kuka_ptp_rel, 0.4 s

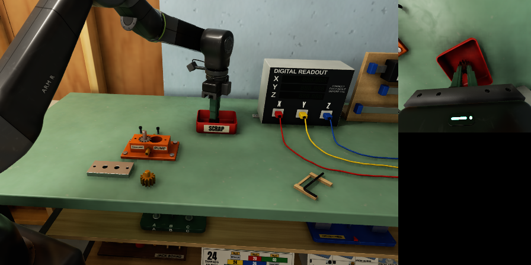R joints 15 55 52 0 73 -101, 675 -234 49, 0 0 -100, 100 -7 0, 11. Torso joints 439. Camera -69 -455 415, 82 30 -49, 35 -94 2

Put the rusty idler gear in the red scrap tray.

PTP_REL {A1 0.05, A2 0.24, A3 0.06, A4 0.00, A5 -0.29, A6 -0.05}
GRIP(0.0)
